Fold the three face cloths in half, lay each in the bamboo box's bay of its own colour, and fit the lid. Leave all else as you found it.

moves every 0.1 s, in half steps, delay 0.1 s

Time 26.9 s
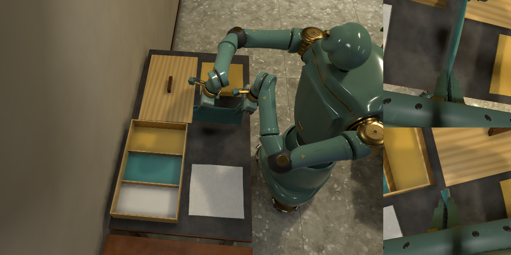C559 R507758428469595504511500599004e549718493 L547758424464593504510499599004e579733356

R471476538 L471474538
R469478538 L470478540
R468480541 L471482542501498502500
R468482541 L469482543
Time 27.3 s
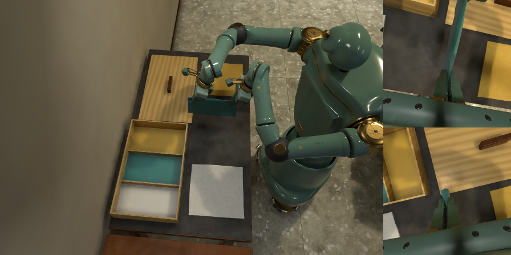C559 R501753436469595504511500599004e550716498 L541753432464593504510500599004e577729366

R470484540 L468484541e497480546
R471486538501498502500 L471486538
R472488535 L474488534
R477490531 L477490531e503484536
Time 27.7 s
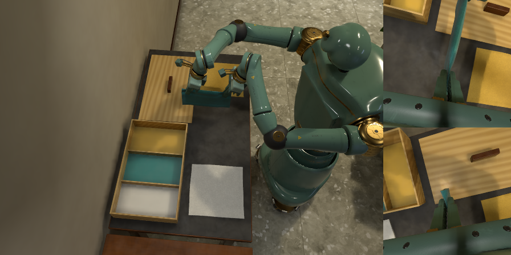C559 R494750445469595504510499600004e551716501 L535750441463593504509500600004e577725376

R486494517 L487494519
R496496506500500500500 L496496506
hold
hold
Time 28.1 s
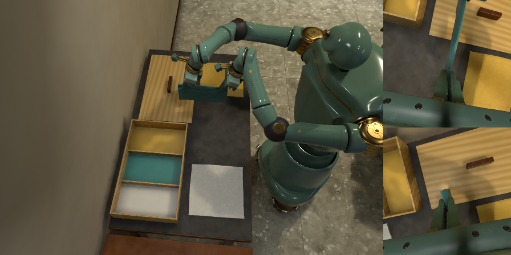C559 R492749448469595504510499600004e551715502 L532749444463593504509499600004e578724379

hold
hold
hold
hold
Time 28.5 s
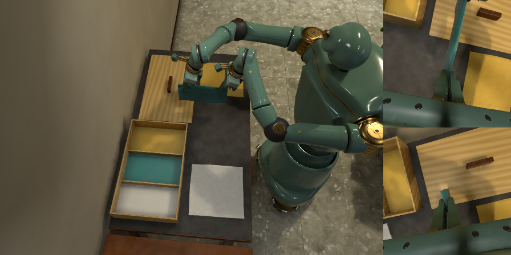C559 R492749448469595504510499600004e551715502 L532749444463593504509499600004e578724379

hold
hold
hold
hold
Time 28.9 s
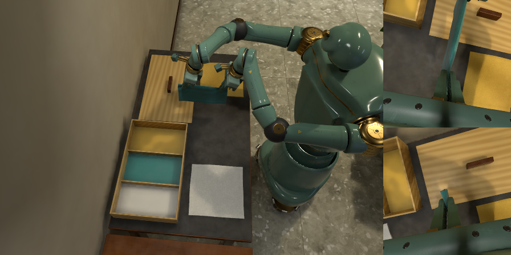C559 R492749448469595504510499600004e551715502 L532749444463593504509499600004e578724379

hold
hold
hold
hold
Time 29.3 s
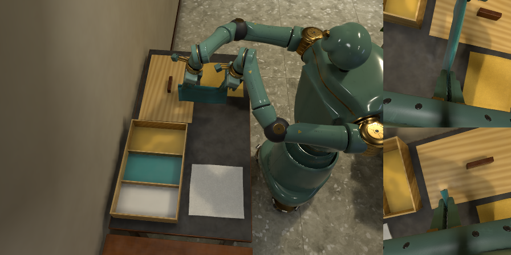C559 R492749448469595504510499600004e551715502 L532749444463593504509499600004e578724379

hold
hold
hold
hold
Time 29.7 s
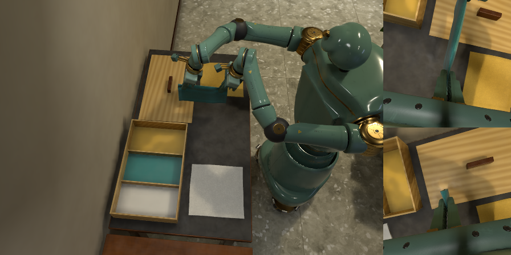C559 R492749448469595504510499600004e551715502 L532749444463593504509499600004e578724379

B501501501
B503502501
B505504500
R500500500 B507505500
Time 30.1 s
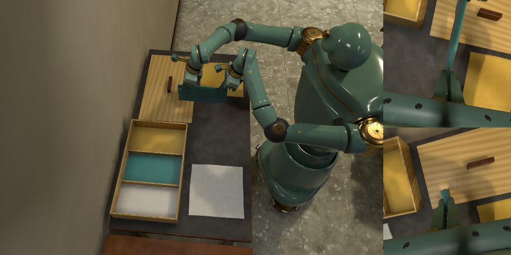C559 R491749447469595503510499600004e550715500 L531749443463593504509499600004e577724378

B508506500
B510508500
B511509500
B513510500
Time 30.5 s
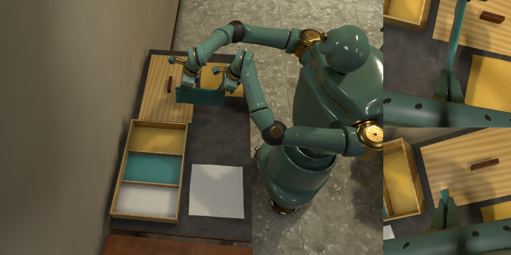C559 R488749443469595503510500600004e547715497 L528749439463593504509499600004e574724374

B514511500
B515511500
B516512500
B517514500
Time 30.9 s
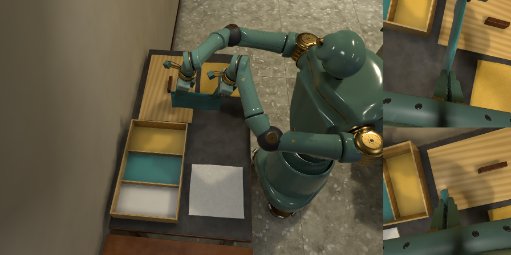C559 R483749437469595504510499600004e542715490 L523749433463593504509499600004e568724367

B518515500
B520515501
B520515501
B520516500
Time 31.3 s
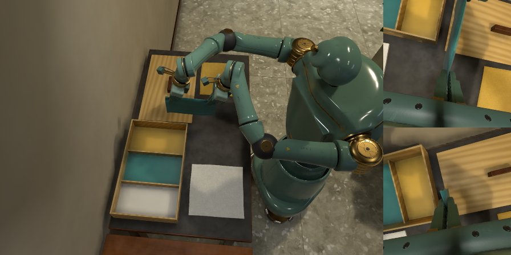C559 R476749428469595503509499600004e535715482 L516749424463593504509499600004e562724359

B521516500
B522516500
B522517500
B522517500
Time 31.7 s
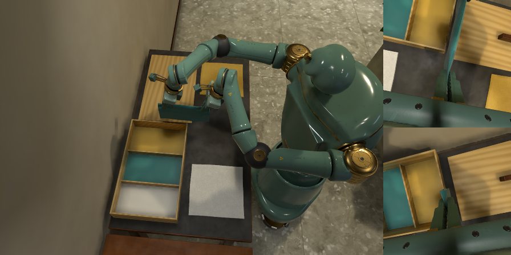C559 R468749419469595503509499600004e528715473 L509750415463593504509499600004e555724350

B522517500
B522517500
B521517500
B521516500
